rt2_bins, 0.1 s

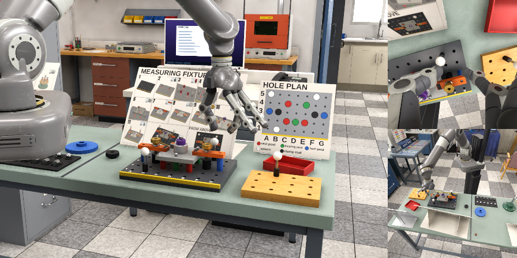R 580 319 118, 4 -2 -100, 66 -75 4, 36, tips 0 -31 176, 30 125 157, 0 29 178, -30 121 160. Base. Camera 237 -869 440, 20 94 -26, 98 -21 1

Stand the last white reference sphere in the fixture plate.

0 141 113 128 130 129 117 193 128 128 128 128 128 128 128 128 128 128 128 128 128 128 128
